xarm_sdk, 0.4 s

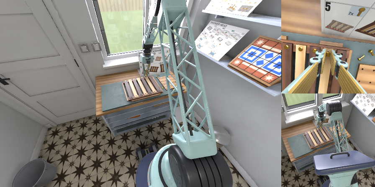R 904 -164 89, 0 -1 -100, 0 -100 1, 14. Camera 55 185 749, 64 -21 -74, -32 -95 0
arm.set_servo_cartesian([903.8, -163.9, 89.1, 179.5, -0.2, -0.1])
arm.set_gripper_position(69)

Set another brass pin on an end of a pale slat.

arm.set_servo_cartesian([903.8, -163.8, 86.1, 179.5, -0.3, -0.1])
arm.set_gripper_position(0)
